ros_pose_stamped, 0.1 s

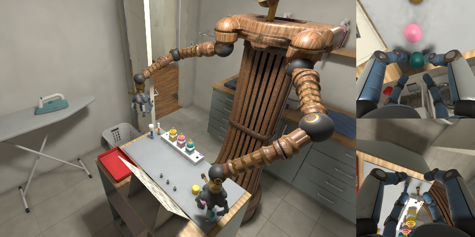R 539 -597 193, 0 0 -100, -92 40 0, 62, tips 0 -41 179, 41 0 178, 0 41 179, -41 0 179. L 708 254 84, 0 0 -100, -91 -42 0, 63, tips 0 41 179, 41 0 179, 0 -41 179, -41 0 179. Base. Camera 1236 554 1058, -56 -60 -57, -74 67 2
right_pose: {position: {x: 0.5392, y: -0.5966, z: 0.1932}, orientation: {x: -0.548, y: 0.837, z: 0.000, w: 0.002}}
right_gripper: {position: 0.0623}
right_thumb: {thumb_x: 0.0000, thumb_y: -0.0410, thumb_z: 0.1790}
right_index: {index_x: 0.0408, index_y: 0.0002, index_z: 0.1785}
right_middle: {middle_x: 0.0003, middle_y: 0.0409, middle_z: 0.1787}
right_ring: {ring_x: -0.0410, ring_y: 0.0002, ring_z: 0.1791}
left_pose: {position: {x: 0.7080, y: 0.2543, z: 0.0835}, orientation: {x: 0.841, y: -0.541, z: -0.002, w: 0.001}}
left_gripper: {position: 0.0631}
left_thumb: {thumb_x: 0.0000, thumb_y: 0.0414, thumb_z: 0.1791}
left_index: {index_x: 0.0414, index_y: 0.0003, index_z: 0.1793}
left_middle: {middle_x: 0.0000, middle_y: -0.0413, middle_z: 0.1787}
left_ring: {ring_x: -0.0410, ring_y: 0.0000, ring_z: 0.1785}
base: {forward: 0.0000, left: 0.0000, turn_left: 0.000}

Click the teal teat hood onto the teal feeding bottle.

right_pose: {position: {x: 0.5389, y: -0.5968, z: 0.1932}, orientation: {x: -0.548, y: 0.837, z: 0.000, w: 0.002}}
right_thumb: {thumb_x: 0.0000, thumb_y: -0.0412, thumb_z: 0.1790}
right_middle: {middle_x: 0.0009, middle_y: 0.0412, middle_z: 0.1780}
right_ring: {ring_x: -0.0411, ring_y: 0.0007, ring_z: 0.1784}
left_pose: {position: {x: 0.7091, y: 0.2552, z: 0.0825}, orientation: {x: 0.843, y: -0.538, z: 0.001, w: -0.002}}
left_gripper: {position: 0.0634}
left_thumb: {thumb_x: 0.0000, thumb_y: 0.0414, thumb_z: 0.1784}
left_index: {index_x: 0.0415, index_y: 0.0004, index_z: 0.1793}
left_middle: {middle_x: -0.0001, middle_y: -0.0419, middle_z: 0.1787}
left_ring: {ring_x: -0.0410, ring_y: -0.0002, ring_z: 0.1793}
